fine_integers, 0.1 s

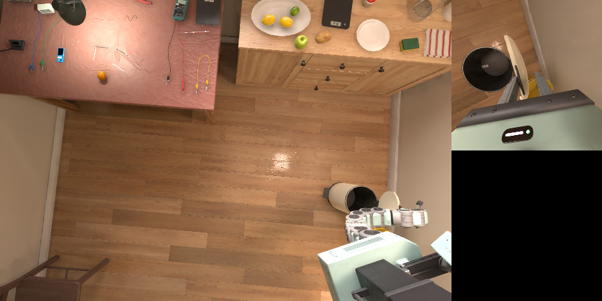R 647 -131 616, 26 -15 -95, 82 -48 30, 41. Base. Camera -358 527 2251, 1 5 -100, 95 -31 0
64712,-13072,61605,24887,14273,2121,4068,0,0,0

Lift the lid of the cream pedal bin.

67096,-14598,61117,25177,14437,1895,4177,11,-12,0
